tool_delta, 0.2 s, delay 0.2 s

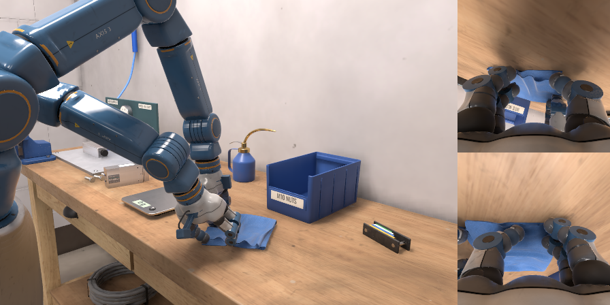R -33 359 868, 13 99 1, 27 -5 96, 25, tips 0 -24 116, 15 23 117, -15 23 118. L -29 353 749, 40 86 31, -88 28 37, 43, tips 0 33 116, 15 -33 117, -15 -33 117. Camera 385, 0 23 97, 100 0 0

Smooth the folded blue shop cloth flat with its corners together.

R500500503500500500502t500498501i500500500m500500500 L499508501500500500507t500506502i500500500m500500500
